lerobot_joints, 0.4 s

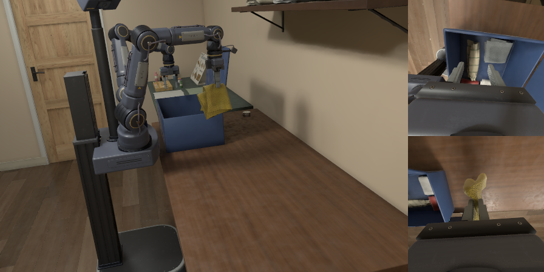R joints -24 19 -11 78 -16 88 15, 464 -188 379, 1 0 -100, 1 -100 0, 11. L joints -8 0 -37 103 -19 68 67, 327 432 273, 0 0 -100, 100 0 0, 56. Torso joints 546. Base. Camera 72 -1767 711, 18 93 -33, 97 -22 -8
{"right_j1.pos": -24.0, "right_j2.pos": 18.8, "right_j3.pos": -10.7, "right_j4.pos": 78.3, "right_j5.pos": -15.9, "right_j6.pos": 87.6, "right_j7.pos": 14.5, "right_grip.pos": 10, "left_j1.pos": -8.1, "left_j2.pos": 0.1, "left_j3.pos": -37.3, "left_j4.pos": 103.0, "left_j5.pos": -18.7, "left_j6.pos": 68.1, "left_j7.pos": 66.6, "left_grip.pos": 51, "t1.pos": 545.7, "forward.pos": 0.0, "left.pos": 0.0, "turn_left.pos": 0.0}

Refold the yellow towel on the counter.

{"right_j1.pos": -23.6, "right_j2.pos": 18.7, "right_j3.pos": -10.8, "right_j4.pos": 80.0, "right_j5.pos": -16.0, "right_j6.pos": 86.0, "right_j7.pos": 14.6, "right_grip.pos": 6, "left_j1.pos": -8.1, "left_j2.pos": 0.1, "left_j3.pos": -37.3, "left_j4.pos": 103.0, "left_j5.pos": -18.7, "left_j6.pos": 68.1, "left_j7.pos": 66.6, "left_grip.pos": 51, "t1.pos": 545.7, "forward.pos": 0.0, "left.pos": 0.0, "turn_left.pos": 0.0}
